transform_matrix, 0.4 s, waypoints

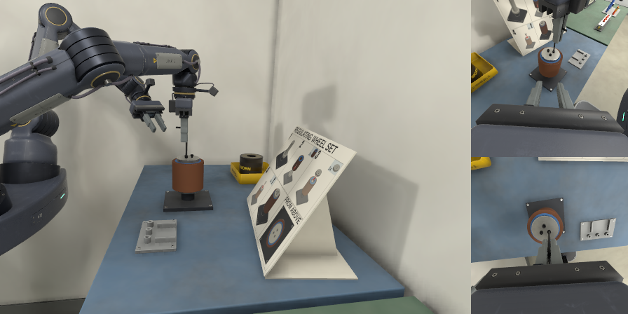R 533 66 215, 0 0 -100, -4 -100 0, 4. L 445 222 223, 45 -65 -61, -82 -57 0, 30. Base. Camera 520 -819 363, 19 96 -23, 98 -19 4
right matrix: 0.999 -0.042 -0.004 0.533 -0.042 -0.999 0.005 0.066 -0.004 -0.005 -1.000 0.215; gripper: 0.004
left matrix: 0.347 -0.822 0.451 0.445 -0.506 -0.569 -0.649 0.222 0.790 -0.003 -0.613 0.223; gripper: 0.030
base: 0.000 0.000 0.000

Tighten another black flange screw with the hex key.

right matrix: 0.545 -0.838 0.002 0.536 -0.838 -0.545 0.000 0.071 0.001 -0.002 -1.000 0.214; gripper: 0.000
left matrix: 0.349 -0.822 0.451 0.445 -0.507 -0.570 -0.647 0.222 0.788 -0.003 -0.615 0.223
